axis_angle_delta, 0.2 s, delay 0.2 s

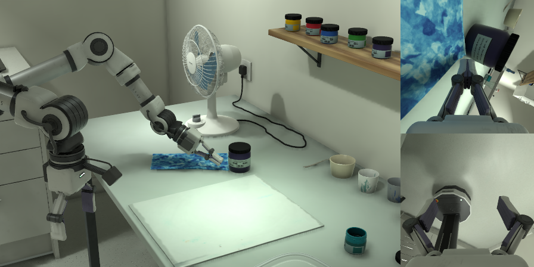R 680 -247 239, 0 0 -100, 0 -100 0, 96. L 712 544 33, 86 1 -52, 51 15 85, 0. Camera 1233 -1062 806, -32 87 -37, 94 33 -2

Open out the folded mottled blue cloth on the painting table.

right position: 0.0 0.0 0.0; rotation: 0.70 -0.71 -0.03 0.1
left position: 0.4 0.2 -0.1; rotation: -0.50 -0.84 -0.20 0.2
